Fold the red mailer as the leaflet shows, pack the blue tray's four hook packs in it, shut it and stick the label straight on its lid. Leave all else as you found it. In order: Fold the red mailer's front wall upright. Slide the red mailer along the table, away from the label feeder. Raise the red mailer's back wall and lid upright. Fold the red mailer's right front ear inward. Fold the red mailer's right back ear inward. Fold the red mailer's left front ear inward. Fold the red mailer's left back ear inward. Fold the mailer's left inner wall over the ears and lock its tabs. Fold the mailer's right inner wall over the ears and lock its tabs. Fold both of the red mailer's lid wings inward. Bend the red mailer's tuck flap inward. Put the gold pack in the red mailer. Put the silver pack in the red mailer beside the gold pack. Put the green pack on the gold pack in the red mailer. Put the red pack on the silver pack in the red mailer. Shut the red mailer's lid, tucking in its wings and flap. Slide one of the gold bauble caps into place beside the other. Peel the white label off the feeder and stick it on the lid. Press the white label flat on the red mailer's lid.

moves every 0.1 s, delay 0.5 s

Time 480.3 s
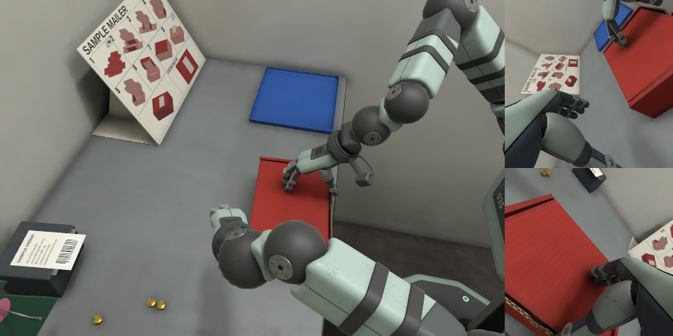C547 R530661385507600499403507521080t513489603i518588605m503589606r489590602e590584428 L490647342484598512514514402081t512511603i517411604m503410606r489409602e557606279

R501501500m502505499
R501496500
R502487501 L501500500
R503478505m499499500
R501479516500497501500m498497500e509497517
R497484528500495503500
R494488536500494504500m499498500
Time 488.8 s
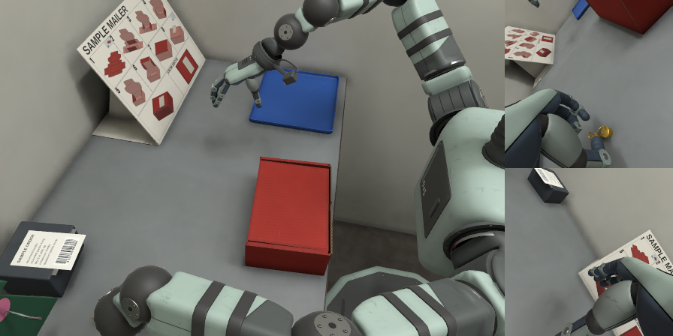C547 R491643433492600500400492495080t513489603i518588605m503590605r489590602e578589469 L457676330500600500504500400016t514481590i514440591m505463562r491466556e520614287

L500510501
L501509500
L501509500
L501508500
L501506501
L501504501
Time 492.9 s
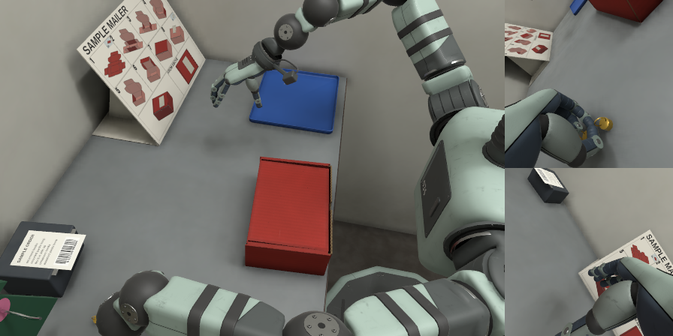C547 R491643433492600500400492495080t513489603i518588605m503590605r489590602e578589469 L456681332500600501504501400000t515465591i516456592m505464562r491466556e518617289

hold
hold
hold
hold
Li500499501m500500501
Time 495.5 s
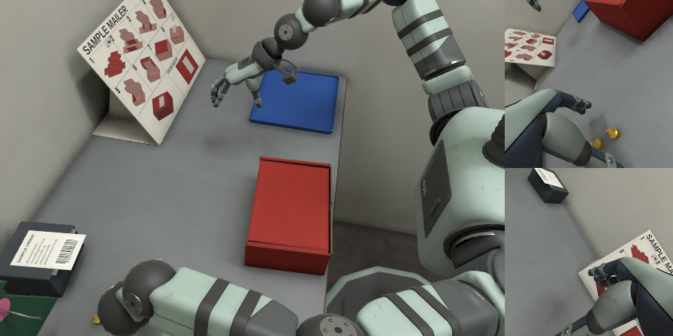C547 R491643433492600500400492495080t513489603i518588605m503590605r489590602e578589469 L459675331500600500504500400075t513505605i519419607m505416605r491466556e521613285

L500504500t500490500i500509500m500505500
L500503500t500492500i500510500m500505500
L501504500t500497500i500509500m500504500
L502505500t500497500i500504500
L502504500t500500499m500501500
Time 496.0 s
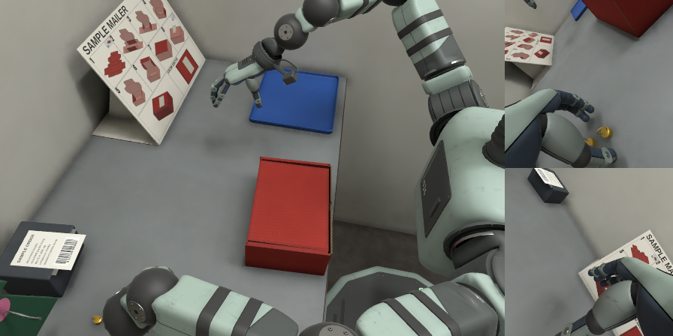C547 R491643433492600500400492495080t513489603i518588605m503590605r489590602e578589469 L460678331500600500504500400047t513490605i520427606m505433606r491466556e521615284

L502504500t500494499i500504499m500503499r500500499
L501504500t500499500i500503500m500501500r500501500
L500504500t500497499i500503499m500502499r500500499
Lt500501500i499500500m500499500r500500501
L501500500i500499500
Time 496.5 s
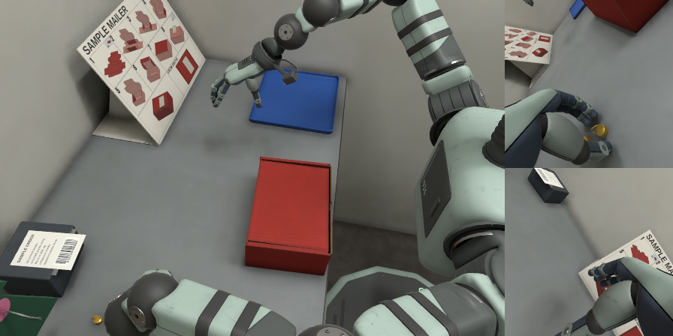C547 R491643433492600500400492495080t513489603i518588605m503590605r489590602e578589469 L460680331500600500504500400031t513482605i520438606m505440606r491466556e520616284

Li500499500
hold
Li500501500m500501500
Lt500499500r500500499
L501501500t500495500i500502500m500502500r500500498
Li500502500
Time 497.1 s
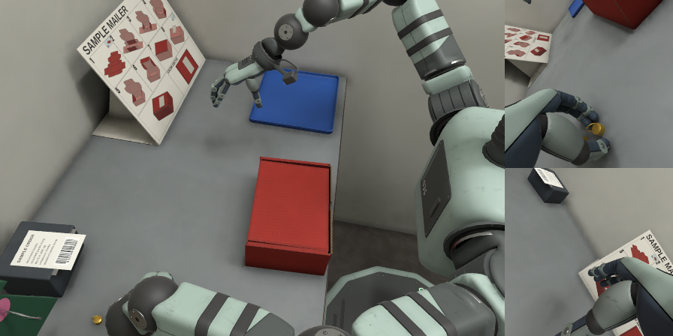C547 R491643433492600500400492495080t513489603i518588605m503590605r489590602e578589469 L460682331500600501504501400026t513480604i520441605m505441605r491466555e520617284

Lm500502499r500500497
Lt500496499i500503499m500502499
Lt500496499m500503499r500500498
Li500502500m500502500r500500498
Lr500500498
Lr500499498
L502500500t500498500i500501500m500501500
L502498500r500499499
L501496500i500501500
L501494501t500498500i500501500m500501500
L502494501i500501500
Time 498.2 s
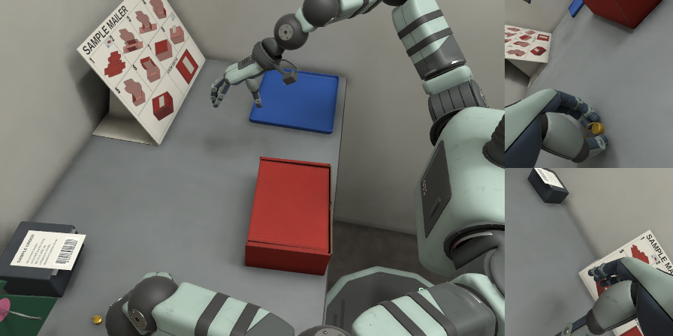C547 R491643433492600500400492495080t513489603i518588605m503590605r489590602e578589469 L460682331500600500504500400017t513474603i520445605m505445604r491466551e520617284

L502496501t499501501i500501501m500501501r500501506
L501498500t499499501i500503501m500503501
Li500504500
Lt500497500i500506499m500504500
Lt500496500i500506500m500505500
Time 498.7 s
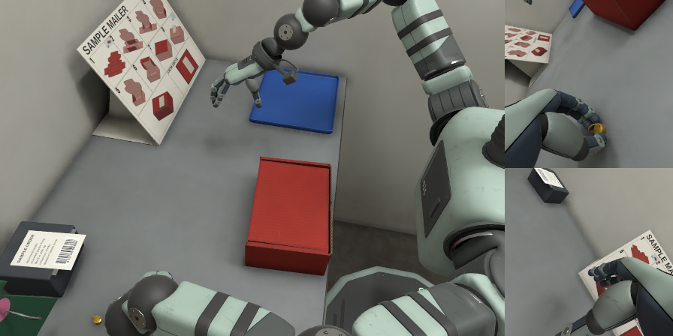C547 R491643433492600500400492495080t513489603i518588605m503590605r489590602e578589469 L460681331500600500504500400014t513472603i520447605m505446604r491465550e520616284

Lt500496500
Li500504500m500505500
Lt500496500i500505500m500505500
Lt500496500m500505500
Lt500496500m501500500
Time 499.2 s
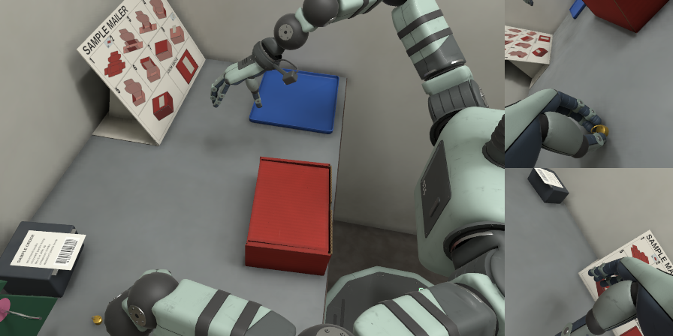C547 R491643433492600500400492495080t513489603i518588605m503590605r489590602e578589469 L460680331500600500504500400008t513471604i520451605m505449605r491466556e520616284

Lt500497499i499502499m500501499r500500499
Lt501495498i499503499m500502498r500500497
hold
hold
L502498501r500500498
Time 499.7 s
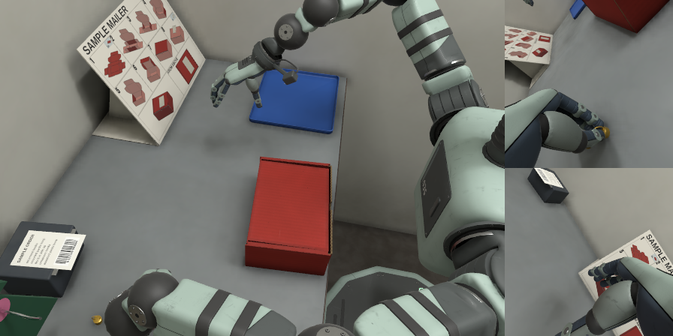C547 R491643433492600500400492495080t513489603i518588605m503590605r489590602e578589469 L460680331500600501504501400000t513467605i520457606m505455606r491466556e520616284

L502497501
L502495502
L502495502t500495498i499503498m500503499r500499498
hold
L501498500i500503499
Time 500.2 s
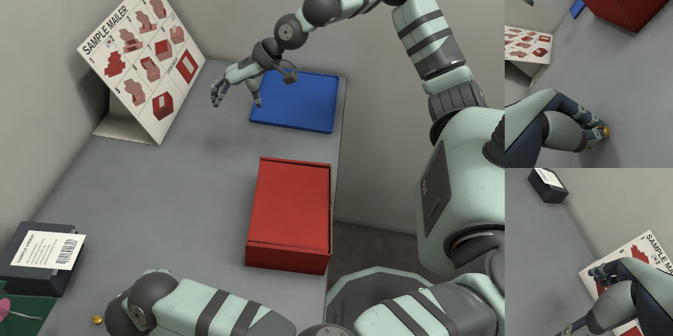C547 R491643433492600500400492495080t513489603i518588605m503590605r489590602e578589469 L460680331500600500504500400000t513466604i520457606m505455605r491466553e520616284

hold
Lt500496499
L501499503
L500499510500501500500i499502499
L498499516500502500500
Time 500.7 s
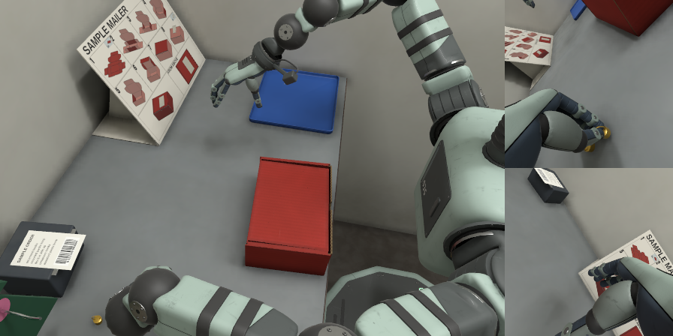C547 R491643433492600500400492495080t513489603i518588605m503590605r489590602e578589469 L460679332500600500504500400000t513465604i519459605m505456605r491465550e521615284

L498499519500503500500
L496499518500503500500
L490499515500503500500
L485499514500504500500
L482499514500505500500e488511549
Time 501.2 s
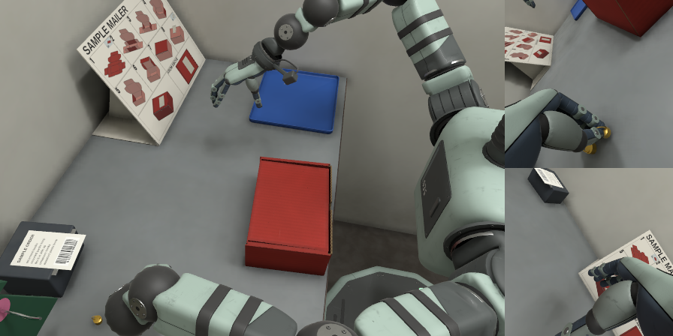C547 R491643433492600500400492495080t513489603i518588605m503590605r489590602e578589469 L460678335500600500503500400000t513465604i520459605m505456605r491465550e519615287

L483499512500504501500
L488501509500503501500
L494502504500502500500
L499503501
L501503499
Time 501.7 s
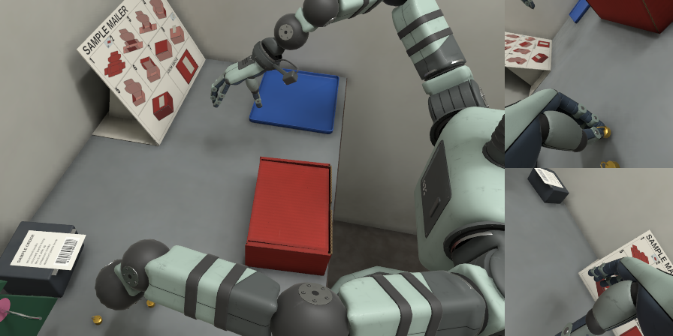C547 R491643433492600500400492495080t513489603i518588605m503590605r489590602e578589469 L454678343500600500496500400000t513464604i520460605m505456605r491465550e514617304

L502503499500500501500
L502502500
hold
hold
L503502500500495500500e500501498
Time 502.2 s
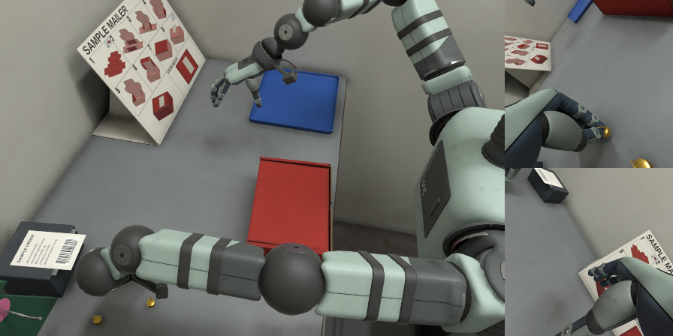C547 R491643433492600500400492495080t513489603i518588605m503590605r489590602e578589469 L449679347500600500492500400000t513464604i520460605m505456605r491465550e513622313

L503502500500489500500
L504502499500487500500
L504501499500488500500
L503501499500493499500
hold
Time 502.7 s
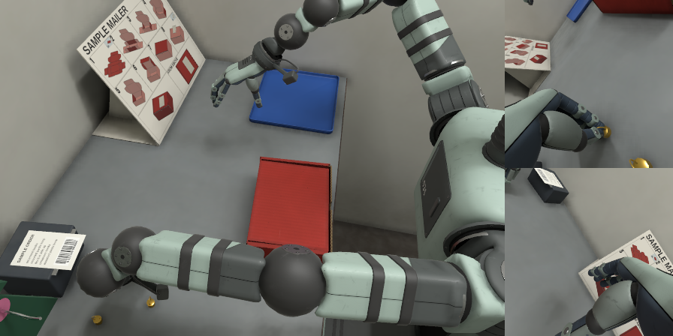C547 R491643434492600500400492495080t513489603i518588605m503590605r489590602e578589469 L449680347499600500492500400000t513464604i519460605m505456605r491465550e513621313

L502501500500499500500
hold
Lt502498499i499502499
Lt501498499
Lt500499500i500501500
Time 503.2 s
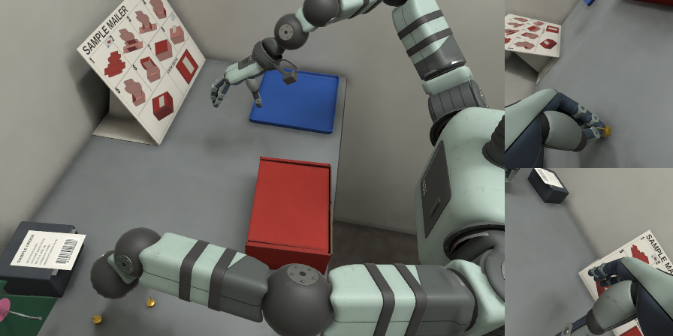C547 R491643433492600500400492495080t513489603i518588605m503590605r489590602e578589469 L449680347500600500510500401000t512463604i519460605m505458604r491465550e514620305

Lt500501500i500499500
Lm500499500
Lt500502500i500498500m500498500
Li500498500m500497500
Lt500505500i501495500m500495500
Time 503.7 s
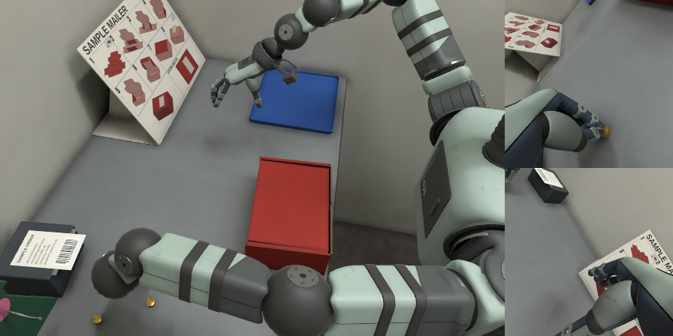C547 R491643433492600500400492495080t513489603i518588605m503590605r489590602e578589469 L449680347500600500511501401000t512463603i519460604m505458604r491465550e514620305

Lt500507501i501493501m500494501
Lt500507501i501493501m500494501
Lt500503501i501493501
Li501491501r500500501
Lt500504500i501486501m500496500r500501503
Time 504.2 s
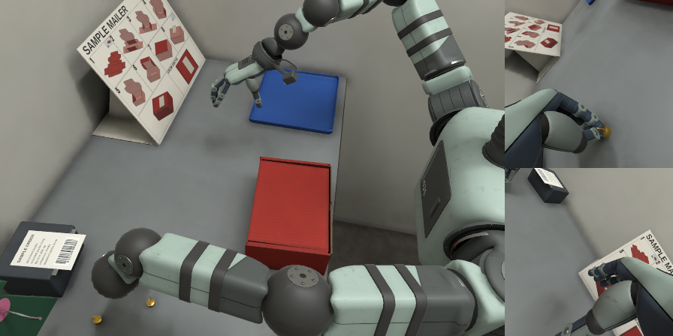C547 R491643433492600500400492495080t513489603i518588605m503590605r489590602e578589469 L449680347500600500511501401000t512464603i519459604m505456604r491465550e514620304

Lt500505500i500490501m500496500r500501504
Li500497500r500501504
Li500501501m500498501
Lt501505500i500499500m500495500r500500502
Lt501505500i500497500m500495500
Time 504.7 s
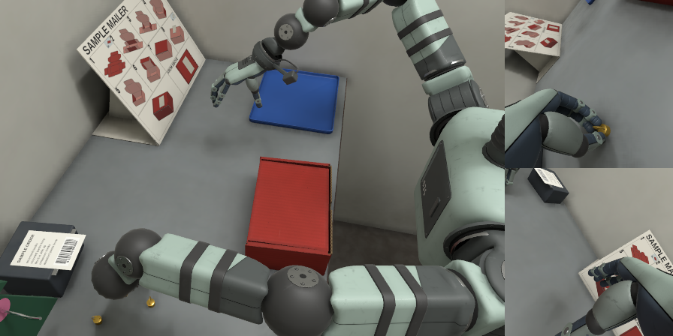C547 R491643433492600500400492495080t513489603i518588605m503590605r489590602e578589469 L449680347500600500511500401009t512471604i520448605m505450604r491465551e514620304

Lm500496500
hold
hold
Lt500502500i500498500m500498500
L502496500t500503500m500497500
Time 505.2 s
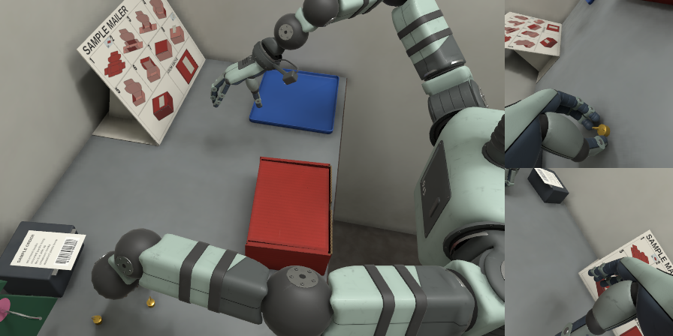C547 R491643433492600500400492495080t513489603i518588605m503590605r489590602e578589469 L449680347500600500511500401022t513478604i520443605m505443605r491466555e514620304

L502493500
L502492500t500504500i500497500m500496500
L502491499t500502500m500498500
L502484498502497500500t500503500i500496500m500497500
L502476498504494501500i500498500m500499500
L503474497504493501500t500503500i500498500m500498500
L504475497504494501500m500498500
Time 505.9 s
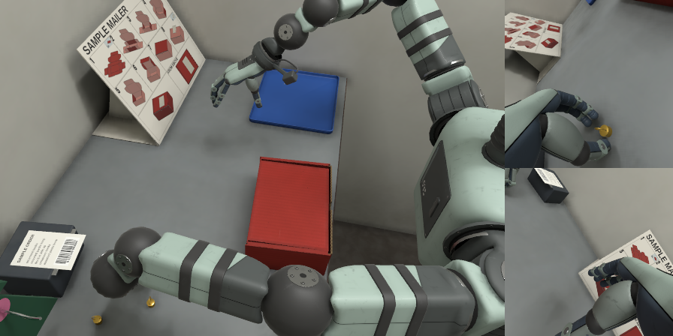C547 R491643433492600500400492495080t513489603i518588605m503590605r489590602e578589469 L449678347500600500511500401030t513482604i520440605m505439605r491466555e514619304

L503485498
L502495499501499500500
hold
hold
hold
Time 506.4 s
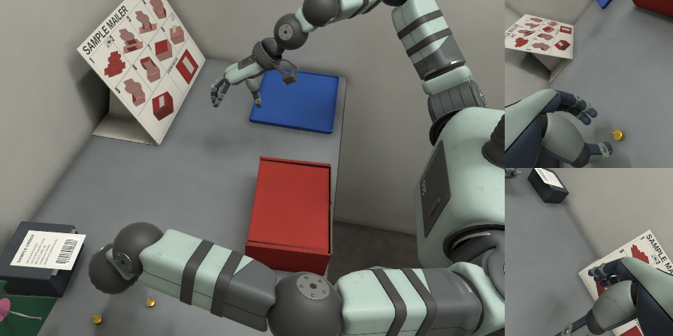C547 R491643433492600500400492495080t513489603i518588605m503590605r489590602e578589469 L450668346498600505519505402037t513485604i520436605m505436605r491466555e516614297

hold
hold
L502500500
hold
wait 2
L499496499503494502500
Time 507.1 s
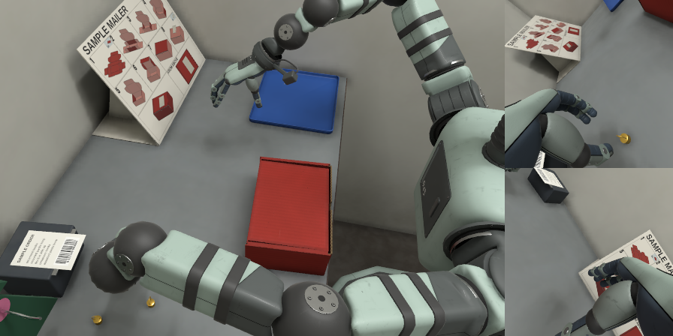C547 R491643433492600500400492495080t513489603i518588605m503590605r489590602e578589469 L450666346498600507521507402039t513486604i520435605m505434605r491466555e517614296

L496492499507489504500
L495490499509487505500m500501500
L495490500509487505500t500499500
L495490501508487505500t500496500i499502500m500502500e505515481
L494489501508487505500t500499500i500501500m500501500
L494490500508487505500t500497500i500502500m500502500
L495491500508487505500t500501500i500499500m500499500
